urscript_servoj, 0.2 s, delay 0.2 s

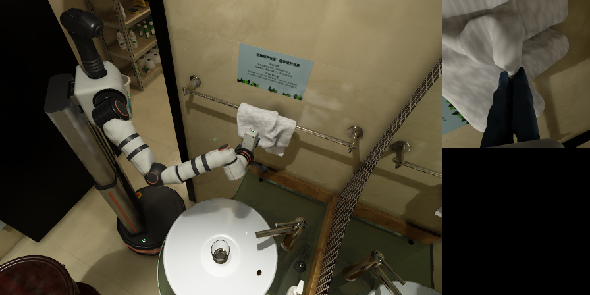R joints 27 49 82 103 -61 -144, 581 -314 408, 71 65 -27, -20 -18 -96, 5. Torso joints 930. Camera 239 -904 1180, 20 60 -77, 95 -31 0
servoj([0.4704, 0.8555, 1.4293, 1.7945, -1.0613, -2.5083])
rq_move(243)
set_torso([0.930])

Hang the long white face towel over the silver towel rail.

servoj([0.4796, 0.8519, 1.4158, 1.7955, -1.0680, -2.5161])
rq_move(254)
